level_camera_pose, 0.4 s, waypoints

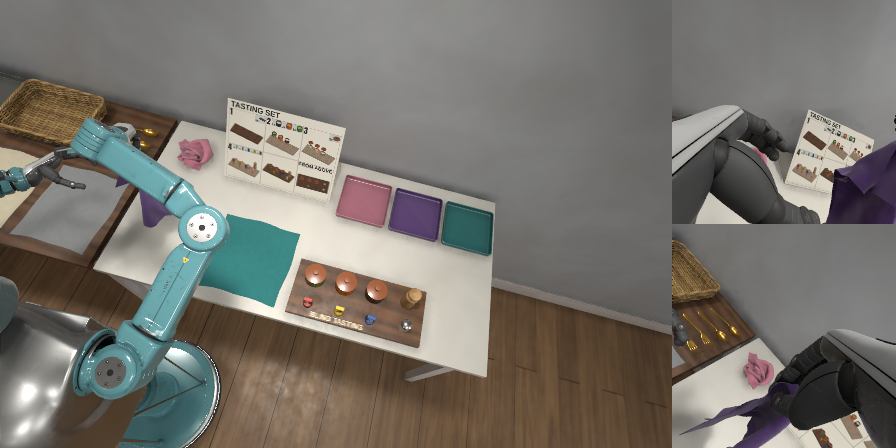R -457 824 594, -8 100 0, 0 0 100, 0, tips 15 47 121, 21 57 125, 4 56 123. L -614 922 600, 95 31 -8, -8 0 -100, 69, tips 15 -5 124, 21 -89 126, 4 -89 126. Base. Camera 2051, 9 89 46, 100 -10 0
R386706399492600500500500600000t500500500i500500500m500500500 L346730400595531492492500400069t500500500i500500500m500500500 B500500500

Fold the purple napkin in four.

Rt503515493i498482492m501496498
